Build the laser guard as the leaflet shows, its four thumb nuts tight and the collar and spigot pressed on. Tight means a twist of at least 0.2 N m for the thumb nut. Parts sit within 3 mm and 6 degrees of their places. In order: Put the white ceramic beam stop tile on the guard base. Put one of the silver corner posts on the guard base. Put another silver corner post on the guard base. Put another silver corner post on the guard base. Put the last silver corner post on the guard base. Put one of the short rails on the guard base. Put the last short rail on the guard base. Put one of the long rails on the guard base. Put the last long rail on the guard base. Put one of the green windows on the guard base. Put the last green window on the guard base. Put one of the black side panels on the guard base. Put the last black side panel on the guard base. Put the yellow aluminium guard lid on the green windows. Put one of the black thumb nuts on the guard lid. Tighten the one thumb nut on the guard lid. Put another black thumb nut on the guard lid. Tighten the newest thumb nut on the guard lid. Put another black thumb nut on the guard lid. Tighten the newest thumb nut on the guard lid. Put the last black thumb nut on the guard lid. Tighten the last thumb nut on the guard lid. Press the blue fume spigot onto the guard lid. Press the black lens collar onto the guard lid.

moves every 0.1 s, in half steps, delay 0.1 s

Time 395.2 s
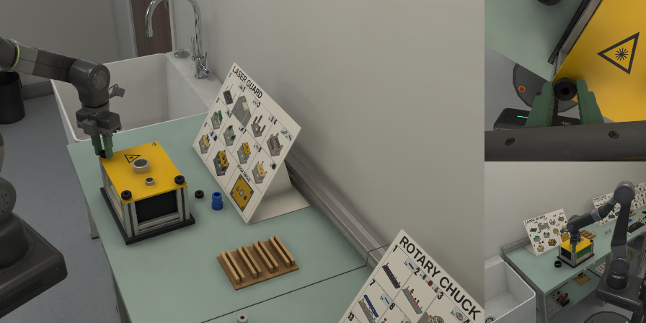C535 R401728585500600499584500445025e346610540

R503502503502604499500
R503502503502602499500
R503502503502602499500
R503502503502604499500
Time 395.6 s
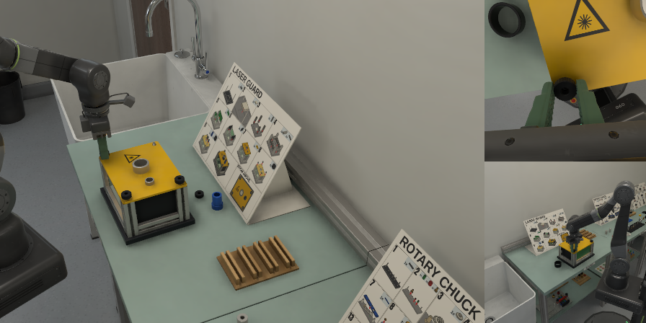C535 R401728585500600500522500403025e346610540

R503502503502604499500
R503502501502604499500
R503504501500602500500
R503504501499602498500
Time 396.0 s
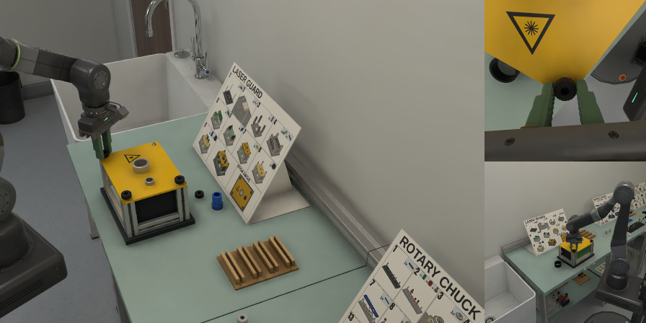C535 R401728586500600500448500414025e346610540

R502504499499604498500
R502504499502604499500
R502504499502604499500
R502504499500600500500
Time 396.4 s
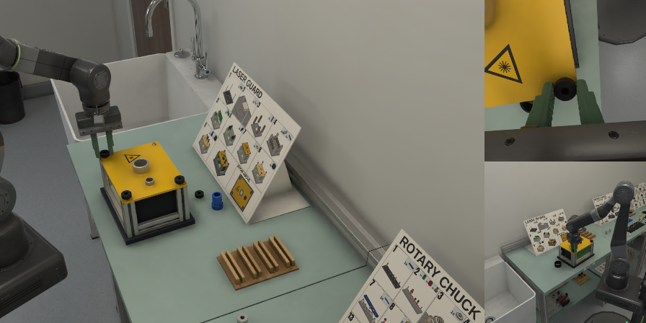C535 R401728586500600500403500474025e346610540

R500504500500582500500
R499502498499558498500
R499502498500532500500
hold
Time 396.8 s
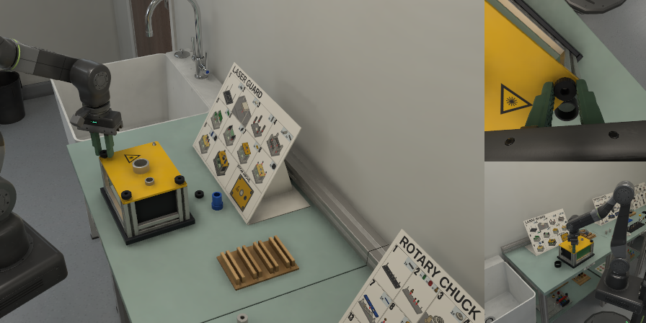C535 R401728586500600500406500533025e346610540

hold
R499502498500500500514
R499502498500500500513
hold
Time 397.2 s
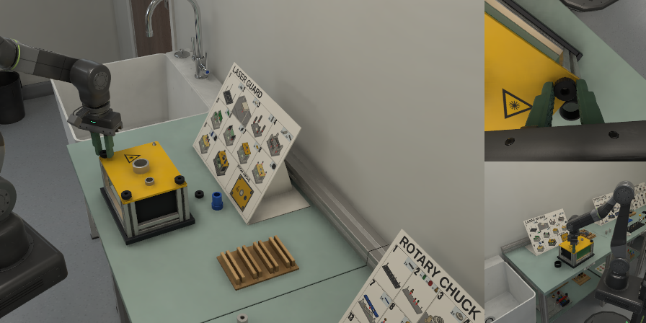C535 R401728586500600501407500538025e346610540

hold
hold
R498500501
hold
hold
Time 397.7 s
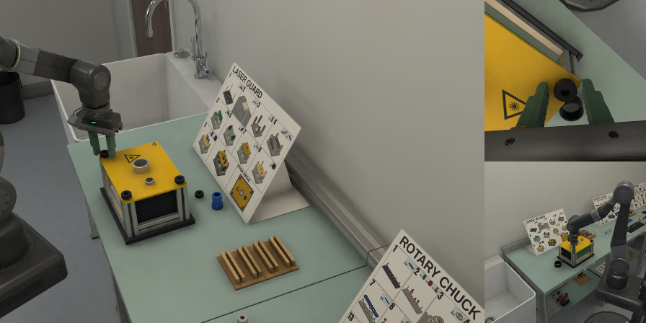C535 R401728586500600501407500538038e346610540

hold
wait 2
R500500500500476500500
R500500500500446500500
R500500500500422500500
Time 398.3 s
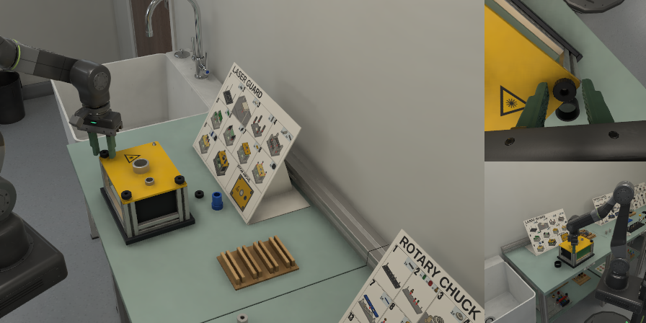C535 R401728586500600501403500526038e346610540

R499500498500408500500
R499500498500400500500
R499500498500398500500
R500498500500398500500
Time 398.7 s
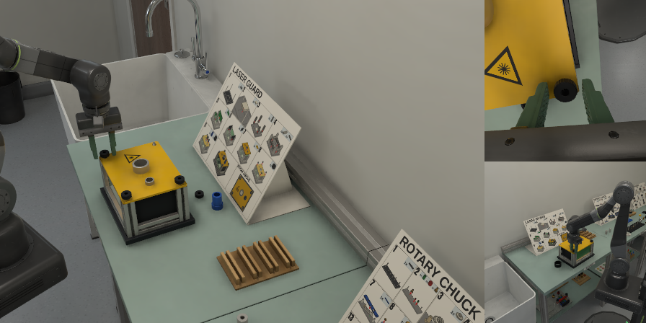C535 R401728586500600500409500458038e347610540

R500498500500398500500
R500500500500398500500
R499500498500400500500
R500500500500400500500
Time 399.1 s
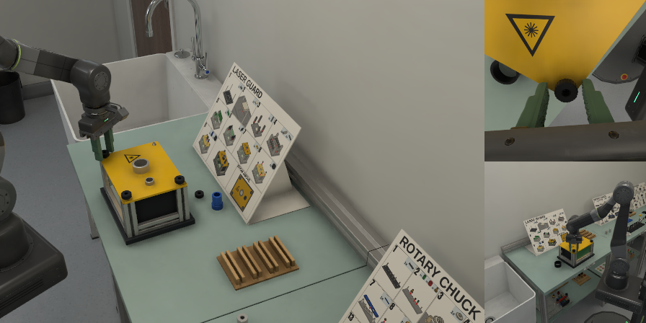C535 R401728586500600500464500407038e347610540

R500500500500398500500
R500500500500398500500
R500498500500398500500
R500498500500398500500
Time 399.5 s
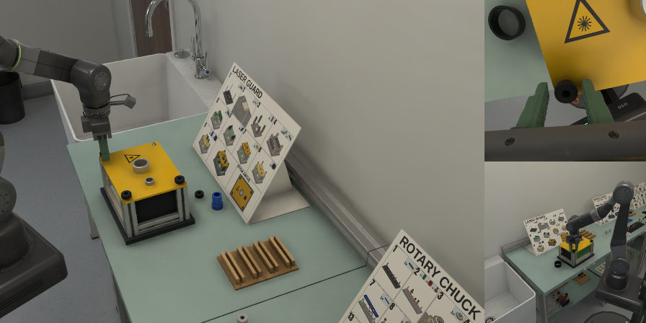C535 R401728586500600500538500408038e347611540

R500500500500398500500
R500500500500398500500
R500500500500398500500
R499500498500400500500
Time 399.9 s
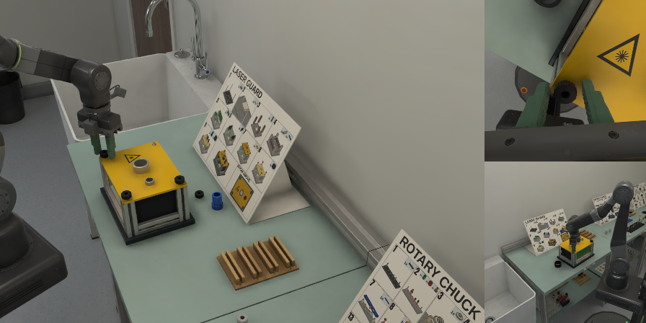C535 R402728586500600500592500460038e347611541

R499500498500400500500
R499500498500398500500
R500500500500398500500
R500500500500398500500
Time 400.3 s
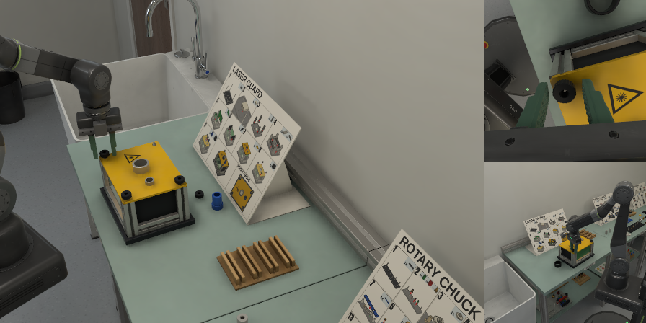C535 R402728586500600500597500525038e347611541

R500500500502398499500
R500498500502398499500
R499498498500400500500
R500498500500400500500
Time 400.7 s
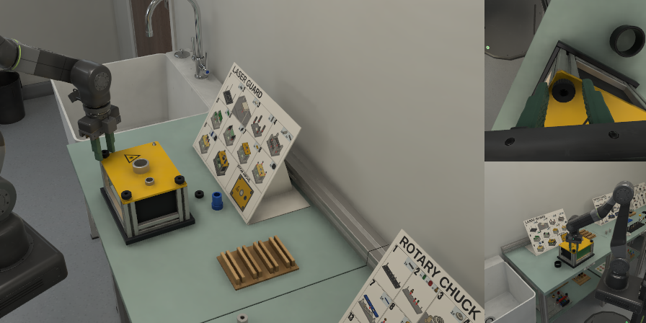C535 R402728586500600500552500585038e347611540

R500498500500398500500
R500498500500398500500
R497500499500402500500
R497502499500420500500
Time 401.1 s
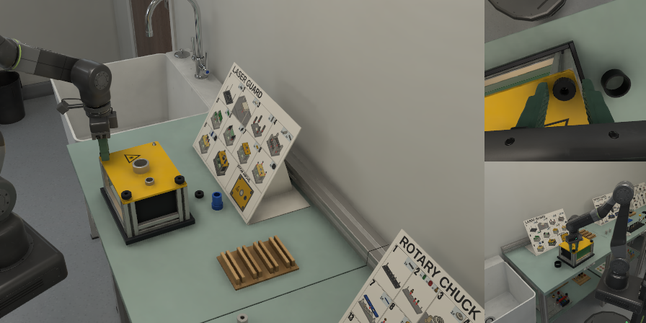C535 R402728586500600500470500595038e347611540

R499500498500442500500
R500500500500468500500
hold
hold
